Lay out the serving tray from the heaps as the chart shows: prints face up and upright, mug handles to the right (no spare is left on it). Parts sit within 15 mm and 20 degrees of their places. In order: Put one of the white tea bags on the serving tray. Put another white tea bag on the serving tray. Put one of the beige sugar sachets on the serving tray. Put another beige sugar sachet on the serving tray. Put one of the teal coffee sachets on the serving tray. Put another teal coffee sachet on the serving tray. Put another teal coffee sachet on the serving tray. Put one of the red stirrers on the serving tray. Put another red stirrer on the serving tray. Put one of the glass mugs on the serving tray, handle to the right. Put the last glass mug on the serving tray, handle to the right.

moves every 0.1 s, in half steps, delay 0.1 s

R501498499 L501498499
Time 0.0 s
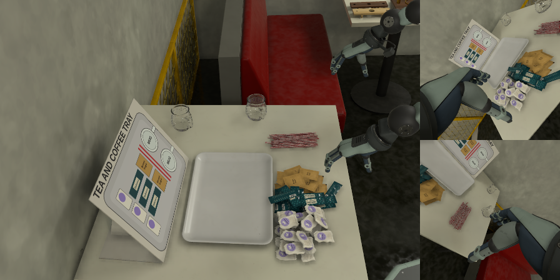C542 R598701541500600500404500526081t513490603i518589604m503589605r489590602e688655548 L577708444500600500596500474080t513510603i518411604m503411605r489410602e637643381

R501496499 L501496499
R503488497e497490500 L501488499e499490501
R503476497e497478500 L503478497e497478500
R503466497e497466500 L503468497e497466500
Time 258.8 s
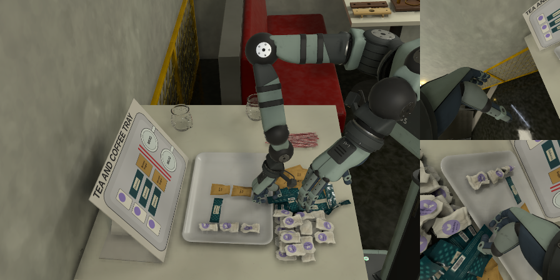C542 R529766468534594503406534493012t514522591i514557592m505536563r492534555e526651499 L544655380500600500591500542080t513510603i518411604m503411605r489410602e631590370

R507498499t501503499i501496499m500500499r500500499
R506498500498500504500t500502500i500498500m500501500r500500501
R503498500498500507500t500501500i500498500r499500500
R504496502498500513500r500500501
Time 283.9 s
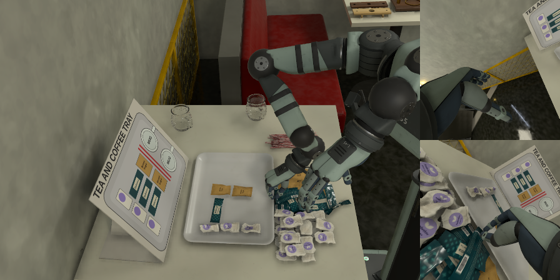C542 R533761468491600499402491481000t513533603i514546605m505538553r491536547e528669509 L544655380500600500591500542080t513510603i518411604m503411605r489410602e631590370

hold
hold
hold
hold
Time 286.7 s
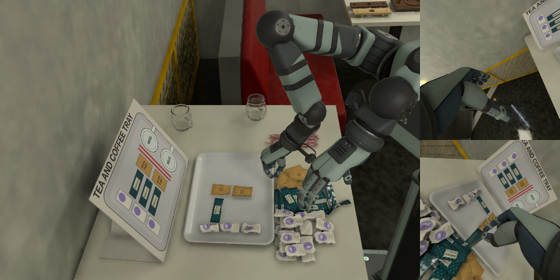C542 R532736467507600500400507501000t513532604i514546605m505538553r491536547e533629485 L544655380500600500591500542080t513510603i518411604m503411605r489410602e631590370

R500494500500500500500
hold
hold
hold
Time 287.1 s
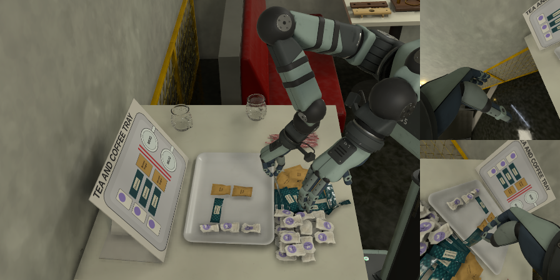C542 R531735467507600500400507502000t513532603i514546605m505538553r491536547e533627486 L544655379500600500591500542080t513510603i518411604m503411605r489410602e631590370

hold
hold
hold
hold
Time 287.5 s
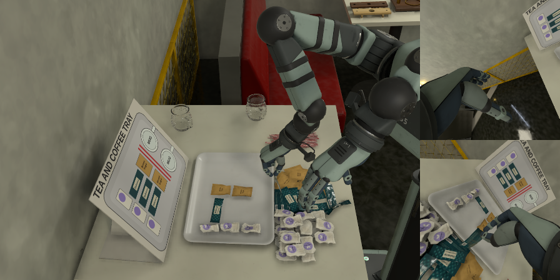C542 R531735467507600500400507502000t513532604i514546605m505538553r491536547e533627486 L544655379500600500591500542080t513510603i518411604m503411605r489410602e631590370

hold
hold
hold
hold
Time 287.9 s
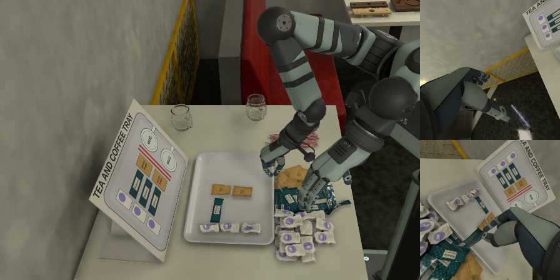C542 R531735467507600500400507502000t513532604i514546605m505538553r491536547e533627486 L544655379500600500591500542080t513510603i518411604m503411605r489410602e631590370

hold
hold
hold
hold
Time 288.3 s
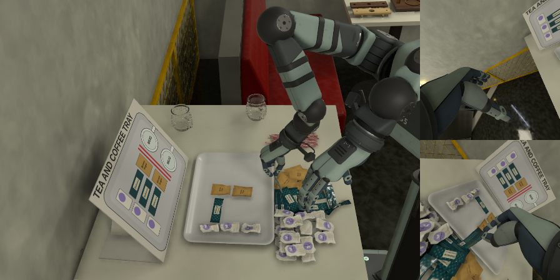C542 R531735467507600500400507502000t513532604i514546605m505538553r491536547e533627486 L544655379500600500591500542080t513510603i518411604m503411605r489410602e631590370

hold
hold
hold
hold
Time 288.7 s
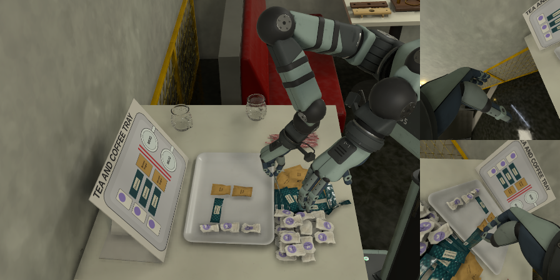C542 R531735467507600500400507502000t513532604i514546605m505538553r491536547e533627486 L544655379500600500591500542080t513510603i518411604m503411605r489410602e631590370

hold
hold
hold
hold
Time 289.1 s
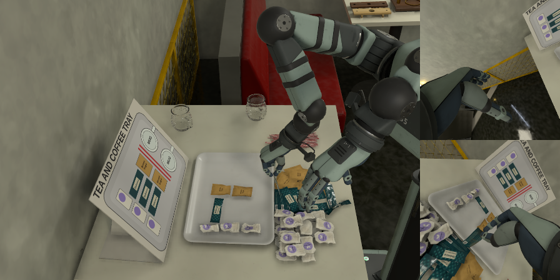C542 R531735467507600500400507502000t513532604i514546605m505538553r491536547e533627486 L544655379500600500591500542080t513510603i518411604m503411605r489410602e631590370

hold
hold
hold
hold
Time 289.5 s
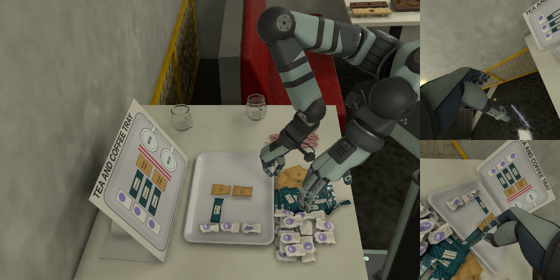C542 R531735467507600500400507502000t513532604i514546605m505538553r491536547e533627486 L544655379500600500591500542080t513510603i518411604m503411605r489410602e631590370

hold
hold
hold
hold
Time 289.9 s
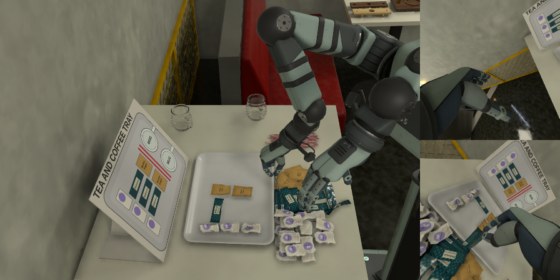C542 R531735467507600500400507502000t513532604i514546605m505538553r491536547e533627486 L544655379500600500591500542080t513510603i518411604m503411605r489410602e631590370

hold
hold
hold
hold
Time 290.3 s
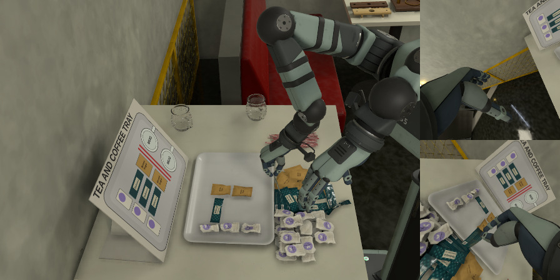C542 R531735467507600500400507502000t513532604i514546605m505538553r491536547e533627486 L544655379500600500591500542080t513510603i518411604m503411605r489410602e631590370

hold
hold
hold
hold
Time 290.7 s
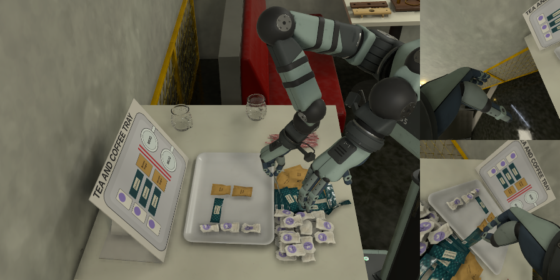C542 R531735467507600500400507502000t513532604i514546605m505538553r491536547e533627486 L544655379500600500591500542080t513510603i518411604m503411605r489410602e631590370

hold
hold
hold
hold
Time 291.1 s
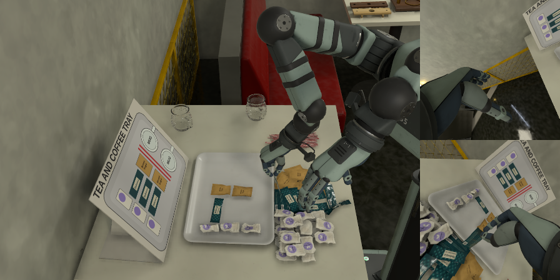C542 R531735467507600500400507502000t513532604i514546605m505538553r491536547e533627486 L544655379500600500591500542080t513510603i518411604m503411605r489410602e631590370

hold
hold
hold
hold
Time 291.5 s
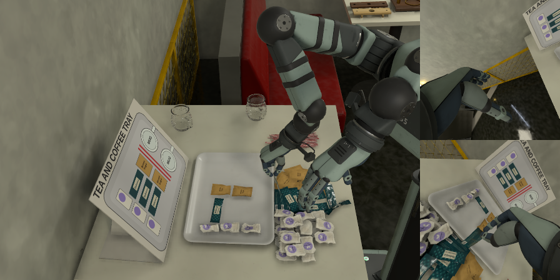C542 R531735467507600500400507502000t513532604i514546605m505538553r491536547e533627486 L544655379500600500591500542080t513510603i518411604m503411605r489410602e631590370

hold
hold
hold
hold
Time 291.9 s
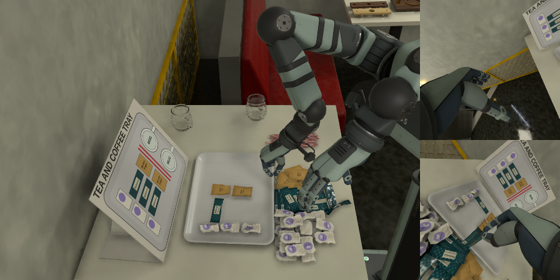C542 R531735467507600500400507502000t513532604i514546605m505538553r491536547e533627486 L544655379500600500591500542080t513510603i518411604m503411605r489410602e631590370

hold
hold
hold
hold
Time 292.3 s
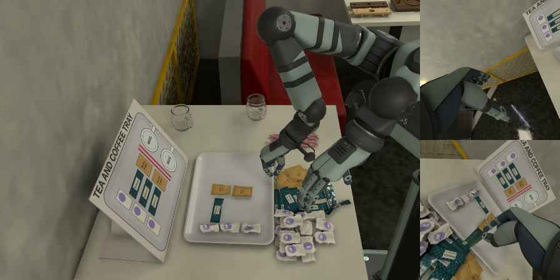C542 R531735467507600500400507502000t513532604i514546605m505538553r491536547e533627486 L544655379500600500591500542080t513510603i518411604m503411605r489410602e631590370

R499500501501514501500
R493500504501526504500
R490500504501532507500
R489502503504534507500
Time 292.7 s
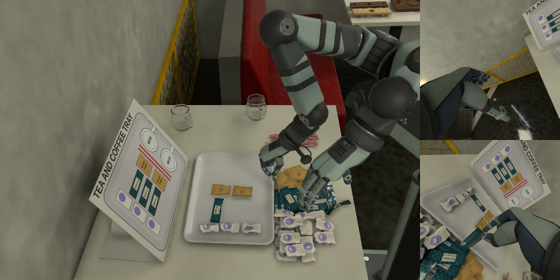C542 R530735468505600500401505514000t513532604i514546605m505538553r491536547e534627481 L544655380500600500591500542080t513510603i518411604m503411605r489410602e631590370

R489502503504536507500
R489502505504536507500
R487502507504536507500
R487502507504534507500
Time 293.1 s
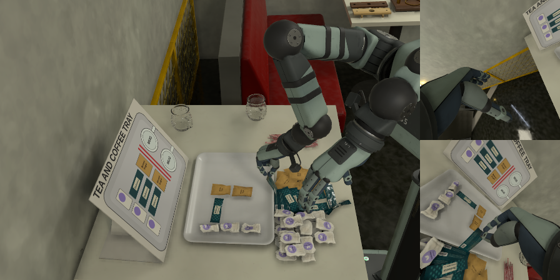C542 R527736469500600502409499541000t513532604i514546605m505538553r491536547e536629472 L544655379500600500591500542080t513510603i518411604m503411605r489410602e631590370

R489504505503536506500
R487504504503536506500e511506473
R487504504503534509500e511506471
R487502504503534509500
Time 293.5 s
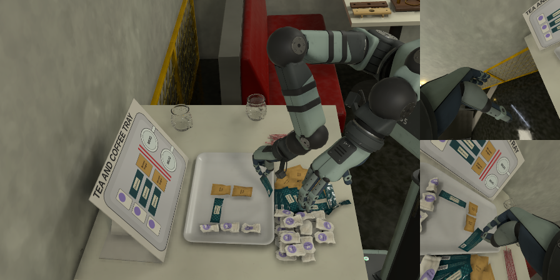C542 R523737470496600505423494564000t512532603i514546605m505538553r491536547e537631467 L544655379500600500591500542080t513510603i518411604m503411605r489410602e631590370

R489504505506534506500
R486506505508534506500e508516476
R484506507511534506500e515520464
R484506504513534505500e514522465
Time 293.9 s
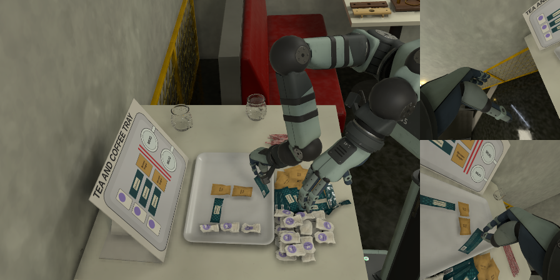C542 R520738471493599512443487581000t512532603i514546605m505538553r491536547e539634462 L544655379500600500591500542080t513510603i518411604m503411605r489410602e631590370

R484506504513532505500e512528466
R483506505514532506500e515534464
R483508505514534506500
R483508505514534506500
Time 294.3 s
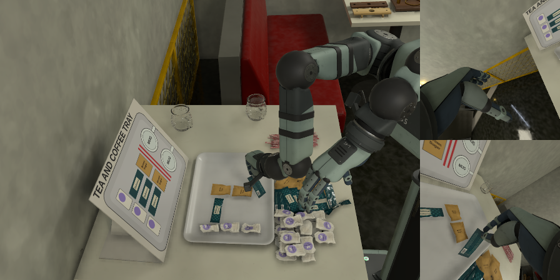C542 R516740472494597524465476591000t511532603i514546605m505538553r491536547e542639455 L545655379500600500591500542080t513510603i518411604m503411605r489410602e631590370

R483508505514532506500
R484508507513532505500e512554475
R486508505511530506500e518554472
R487506504510524504500e518552475
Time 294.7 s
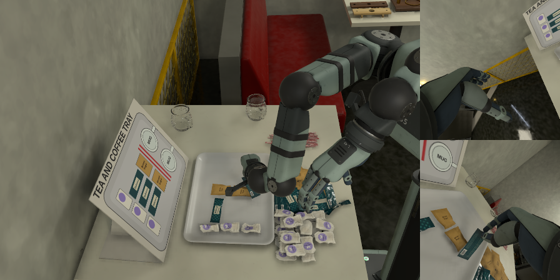C542 R512742473498594534490466593000t511532603i514546605m505538553r491536547e543650450 L544655379500600500591500542080t513510603i518411604m503411605r489410602e631590370

R494504503506514503500
R500502503501504501500
hold
hold
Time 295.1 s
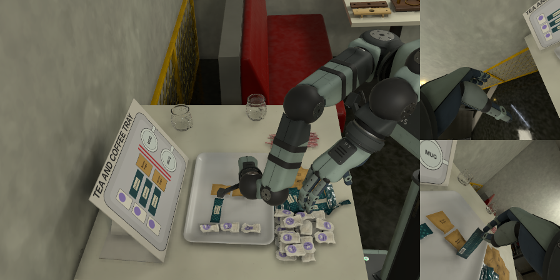C542 R511742473499593538499462593000t511533603i514546605m505538553r491536547e546657447 L544655379500600500591500542080t513510603i518411604m503411605r489410602e631590370

R503500503
hold
R503500503
R501500504
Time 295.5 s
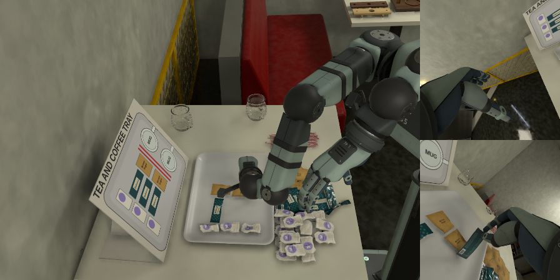C542 R511743474499593538499462593000t511532603i514545605m505538553r491536547e546657447 L544655379500600500591500542080t513510603i518411604m503411605r489410602e631590370

hold
R503500503
hold
hold
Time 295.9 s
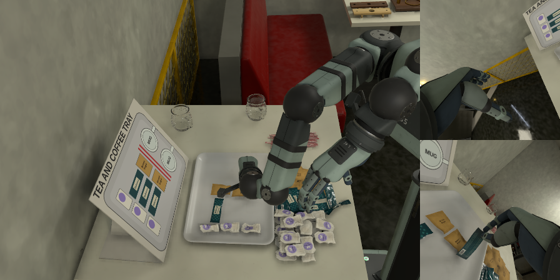C542 R511743474499593538499462593000t511532603i514545605m505538553r491536547e545657447 L544655379500600500591500542080t513510603i518411604m503411605r489410602e631590370

hold
hold
hold
hold
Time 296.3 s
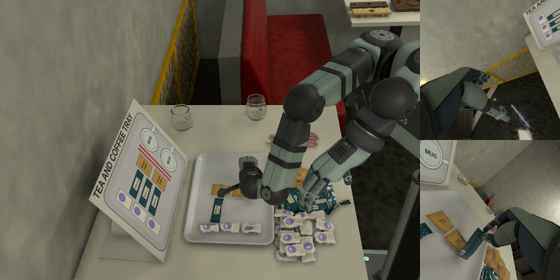C542 R511743474499593538499462593000t511532603i514545605m505538553r491536547e545657447 L544655379500600500591500542080t513510603i518411604m503411605r489410602e631590370

hold
hold
hold
hold
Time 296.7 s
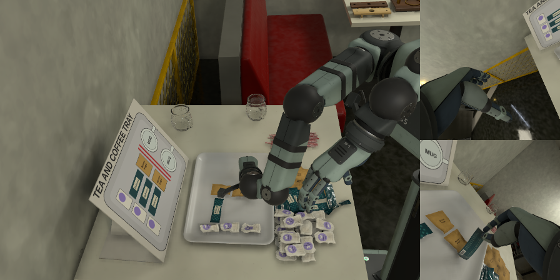C542 R511743474499593538499462593000t511532603i514545604m505538553r491536547e545657447 L544655379500600500591500542080t513510603i518411604m503411605r489410602e631590370

hold
hold
hold
hold
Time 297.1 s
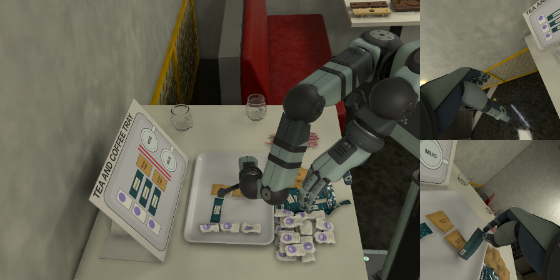C542 R511743474499593538499462593000t511532603i514545604m505538553r491536547e545657447 L544655379500600500591500542080t513510603i518411604m503411605r489410602e631590370

hold
hold
hold
hold
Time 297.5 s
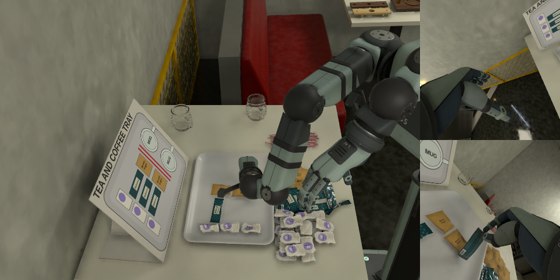C542 R511743474499593538499462593000t511532603i514545604m505538553r491536547e545657447 L544655379500600500591500542080t513510603i518411604m503411605r489410602e631590370

hold
hold
hold
hold
